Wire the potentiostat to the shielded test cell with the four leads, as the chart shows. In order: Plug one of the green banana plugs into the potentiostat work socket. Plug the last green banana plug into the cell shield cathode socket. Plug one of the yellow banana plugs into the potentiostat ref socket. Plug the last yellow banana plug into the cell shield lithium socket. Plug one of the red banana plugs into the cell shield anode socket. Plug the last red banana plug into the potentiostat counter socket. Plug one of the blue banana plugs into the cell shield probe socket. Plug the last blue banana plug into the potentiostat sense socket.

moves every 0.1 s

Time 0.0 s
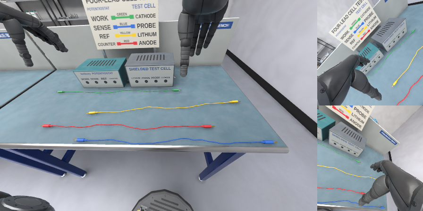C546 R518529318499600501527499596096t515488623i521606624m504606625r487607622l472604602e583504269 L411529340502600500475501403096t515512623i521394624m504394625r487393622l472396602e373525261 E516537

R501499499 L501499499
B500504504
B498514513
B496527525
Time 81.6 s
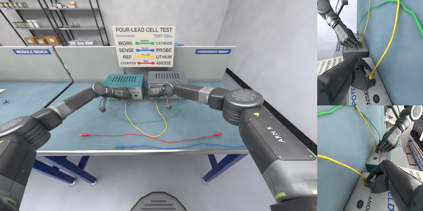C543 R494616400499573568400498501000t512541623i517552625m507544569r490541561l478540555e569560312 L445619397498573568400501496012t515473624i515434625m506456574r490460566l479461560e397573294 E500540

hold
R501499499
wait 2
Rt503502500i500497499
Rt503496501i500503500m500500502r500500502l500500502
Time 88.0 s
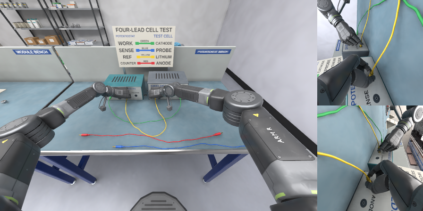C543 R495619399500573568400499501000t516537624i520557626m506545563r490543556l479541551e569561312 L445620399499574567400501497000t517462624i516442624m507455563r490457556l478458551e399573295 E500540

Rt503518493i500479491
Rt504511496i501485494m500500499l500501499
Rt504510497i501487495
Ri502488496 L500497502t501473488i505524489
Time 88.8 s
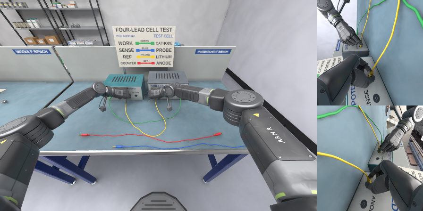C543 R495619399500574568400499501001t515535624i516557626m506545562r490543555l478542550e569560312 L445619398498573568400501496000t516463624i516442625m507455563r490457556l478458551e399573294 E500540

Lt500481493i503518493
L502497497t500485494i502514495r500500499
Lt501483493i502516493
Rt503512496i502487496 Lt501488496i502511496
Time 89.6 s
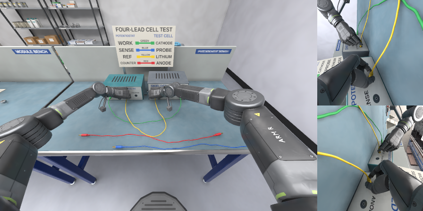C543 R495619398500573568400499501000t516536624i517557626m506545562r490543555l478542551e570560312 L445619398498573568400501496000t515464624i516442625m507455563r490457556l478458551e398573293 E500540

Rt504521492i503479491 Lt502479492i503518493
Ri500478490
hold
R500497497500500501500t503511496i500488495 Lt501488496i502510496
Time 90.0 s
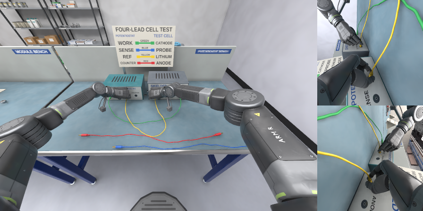C543 R495619398500574568400499501000t516538623i516555625m506545562r490543555l478542551e570560312 L445619398498573568400501496000t515463624i516442625m507455563r490457556l478458551e398573293 E500540

Rt500501500i505499500 Lt500499500i500501500
Rt499499500i505502501 Lt500501500i500499500
Rt499498500i503502500 Lt500501500i500499500
Ri501502500 Lt500501499i500498499
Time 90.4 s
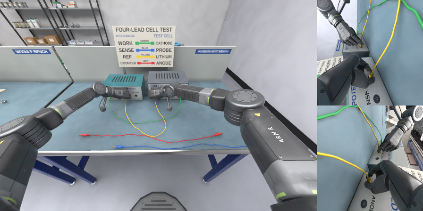C543 R495618398499574568400498501001t517535624i521558626m506545562r490543555l478542551e570560312 L445619398498573568400501496004t515466625i516441625m507455563r490457556l478458551e398573294 E500540

Rt499498499i502502499 Lt500501499i499497499
Rt498492500i498509500m500499505r500498504l501498503 Lt500507499i499493500m500500502r500501502l500501501
Rt498490500i496511500m500498507r500499503l501497504 Lt500509500m500501507r500502506l501502505
Rt499494500i494507500m500498508r500498506l500499503 Lt501506500i500496501m500501505r500501504l500501504
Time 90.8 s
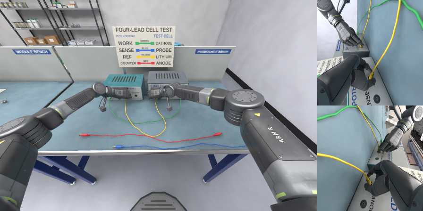C543 R495618398499574568400498501012t515528624i520566626m506544566r490542558l478540554e570560312 L445619398499573568400502496012t514472624i515434625m507455565r490459558l478460553e398573294 E500540

R501499499m500500506l501498503 Lm500501507r500502504l500501503
Ri497499500m500501505l501498503 Lt500499500m500500505r500501505l500500502
Rt500500501r500500502l501499503 Lm499500505
Rm500500502r500500502 Lr500499503l501500502
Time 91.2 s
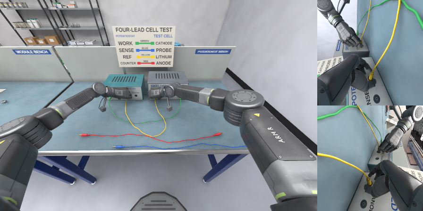C543 R495618398499574568400498501015t515526624i516568626m506544573r490540563l479538557e569560312 L445619398498573568400502496014t515474624i515433625m506456573r490460564l478460556e398573294 E500540

Rr500500502 Lr500500502
Rr500500502l500500501 Lm500500501r500500501l500500502
R501497498r500500502l500500501 L501497498
R500486493 L501485494
R500473488 L501473489l501500501
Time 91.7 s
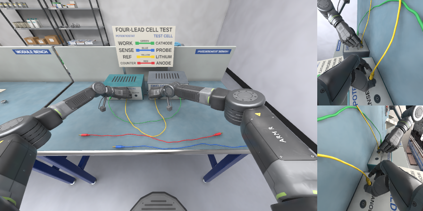C543 R495617397499574568400498501014t515526625i515568626m506543574r490540566l479539559e570558312 L445617397498573568400501496014t515473624i515433625m506457574r490460566l478460559e397572293 E500540

R502475485500504499500 L500475485500496500500
R505487484500507499500 L500486484500491500500
R510495483500509500500e504471497 L498493484500488500500l500501500e485482490
R515497482500510500500 L496495483500487500500
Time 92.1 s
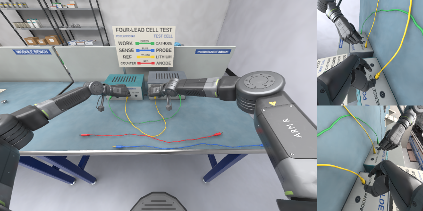C543 R497610392506573568400499509014t515526625i515568626m506543574r490540566l479539559e573544311 L445610391491573568401501485014t515473624i515433625m506457574r490460566l479461559e390565289 E500540

R521497481500511501500 L493495482501487500500
R526496481500511501500 L491496479500486500500
R530496481500511500500 L489496478500486500500
R532495479501512499500 L487495478500486500500
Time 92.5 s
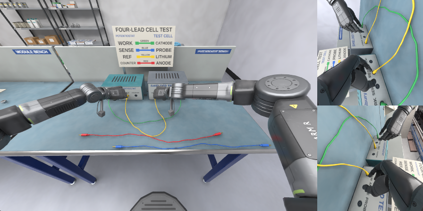C543 R507609384516573566403499525014t515526625i515568626m506543574r490540566l479539559e585546308 L440609383478573565406501466014t515473624i515433625m506457574r490460566l479461559e383560283 E500540

R534496478501512500500 L484496478500486500500
R535496479500511500500e528502487 L484497478501485500500
R536497479500511500500e526498486 L484497478501485501500
R537497478500511499500 L484497478500486501500
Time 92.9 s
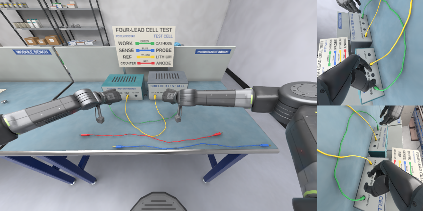C543 R522608376527573563409498541014t515526625i515568626m506543574r490540566l479539559e598548303 L433608374464572560415501447014t515473624i515433625m506457574r490460566l479461559e378562276 E500540

R536498476500511499500 L484498478500486500500
R535497476500512499500 L485499478500485500500
R532498477500512500500 L486499478500485500500
R529499479500512500500 L486499478501486500500
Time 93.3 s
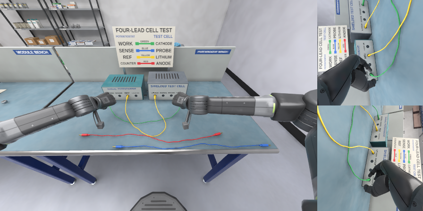C543 R537607366537572558417499555014t515526625i515568626m506543574r490540566l479539559e609549296 L425608365453572551428502431014t515473624i515433625m506457574r490460566l479461559e375563270 E500540

R528501480500512499500 L487500479501486501500
R527502481500512499500e511501490 L488501479500486501500
R526504480500512500500e510502490 L489504479499486500500
R525505479500512500500e510504490 L489505479500486500500
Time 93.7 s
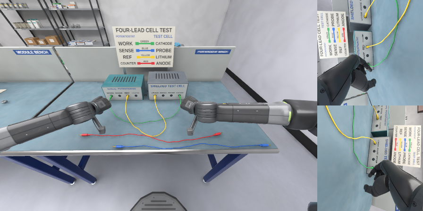C543 R549608358547572551427498569014t515526625i515568626m506543574r490540566l479539559e615550291 L420609356444572541443502418014t515473624i515433625m506457574r490460566l479461559e373564267 E500540

R524507478500513499500e509505492 L489506479500485500500
R525508479500513499500e508505492 L489508479500485501500
R525509479500513500500 L488509480500486501500
R526509480500512500500 L488510481500486500500
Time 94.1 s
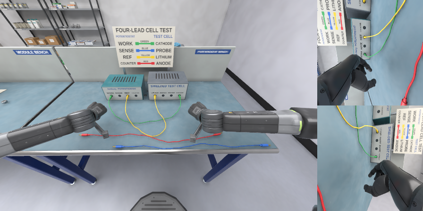C543 R559612349556572542441498581014t515526625i515568626m506543574r490540566l479539559e619552287 L414613347436571528462503408014t515473624i515433625m506457574r490460566l479461559e373566265 E500540

R526512479499512499500 L488513480499486500500
R525513479499512499500 L489513479499486500500
R524515478500513500500 L489514478500486500500e501504500
R525514478500513500500 L488514479500485500500e501503501
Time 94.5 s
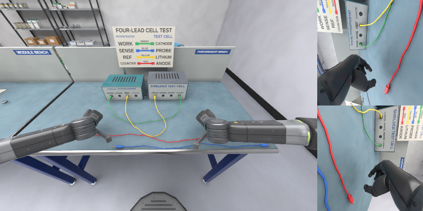C543 R570617340562572531457499590014t515526625i515568626m506543574r490540566l479539559e623556282 L409619338432572514481502402014t515473624i515433625m506457574r490460566l479461559e373568265 E500540

R525514479500512500500 L487514480500485500500
R525515480500512499500 L487514480499486501500
R519513484500510499500e505504494 L490511484500489501500
R509506491 L495505492
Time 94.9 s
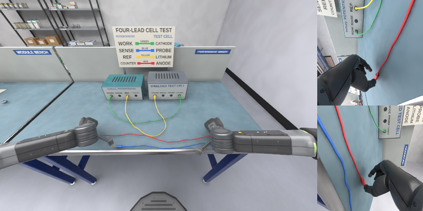C543 R580624331567572520472499596014t515526625i515568626m506543574r490540566l479539559e625559278 L404624330430572501501502400014t515473624i515433625m506457574r490460566l479461559e373570264 E500540

R502500498
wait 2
L501499500
hold
R499500501
